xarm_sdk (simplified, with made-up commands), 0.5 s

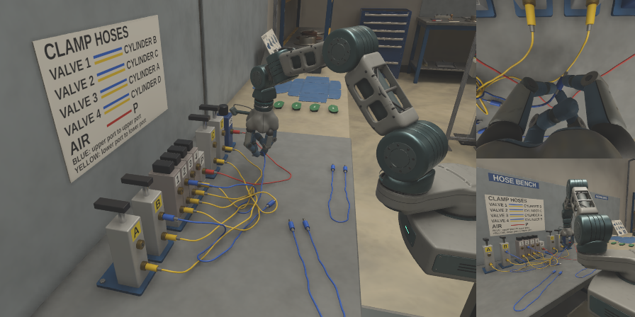R 591 -194 86, 6 -6 -100, -73 -68 0, 2, tips 0 -11 155, 30 0 159, 0 11 158, 23 0 99. Base. Camera 407 831 606, 22 -86 -46, -97 -24 -1
arm.set_servo_cartesian([591.2, -194.3, 85.7, 179.9, -4.9, -47.2])
arm.set_gripper_position(12)
arm.move_thumb(0.0, -10.7, 155.1)
arm.move_index(29.9, 0.0, 158.8)
arm.move_middle(0.0, 10.6, 158.1)
arm.move_ring(23.4, 0.0, 98.7)
base.move(0.0, 0.0, 0.0)

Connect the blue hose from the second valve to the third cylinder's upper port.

arm.set_servo_cartesian([604.8, -176.5, 130.7, 187.7, -23.5, -26.2])
arm.set_gripper_position(0)
arm.move_thumb(0.0, -2.1, 150.7)
arm.move_index(27.2, 0.0, 158.0)
arm.move_middle(0.0, -2.2, 151.0)
arm.move_ring(23.4, 0.0, 99.0)
